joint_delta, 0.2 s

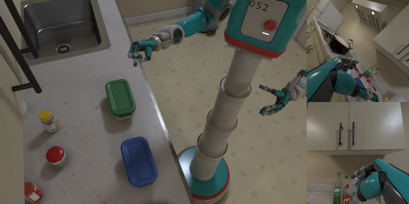R joints -27 -1 22 123 43 -1 16, 292 -255 1292, 94 17 -30, 32 -76 57, 0, tips 14 29 53, 11 31 82, 4 29 50, -6 26 44, -15 26 39. L joints -40 28 -20 95 5 47 101, 157 88 1195, 38 -91 16, -93 -37 6, 63, tips 10 8 81, 14 -69 82, 3 -70 83, -8 -70 80, -19 -69 68. Torso joints 732. Camera 705 19 1810, -51 -27 -82, -47 88 0

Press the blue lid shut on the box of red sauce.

R565484497497422402466500t501500500i500499500m500500500r500500500l500500500 L501500499498500501500500
